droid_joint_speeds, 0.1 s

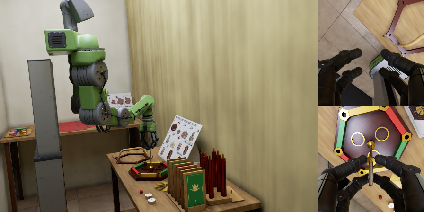R joints -47 4 58 39 135 127 -142, 410 158 162, 0 0 -100, 81 -59 0, 10, tips 19 -13 146, 18 14 146, -18 6 146, -18 -6 146. L joints 70 -17 79 45 128 137 -167, 223 592 200, -1 0 -100, 71 -71 0, 30, tips 18 23 147, 18 -23 147, -18 -23 147, -18 23 147. Torso joints 759. Base. Camera -53 -1528 642, 30 94 -14, 95 -31 -6

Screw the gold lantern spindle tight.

[-0.06, 0.10, -0.31, 0.30, -0.12, 0.17, 2.04, 1.00, 0.000, 0.001, -0.010, 0.000, -0.010, -0.020, 0.000, -0.010, -0.010, 0.000, 0.010, -0.010, 0.00, 0.00, 0.00, 0.00, 0.00, 0.00, 0.00, 0.76, 0.000, 0.000, 0.000, 0.000, 0.000, 0.000, 0.000, 0.000, 0.000, 0.000, 0.000, 0.000, 0.000, 0.000, 0.000, 0.00]
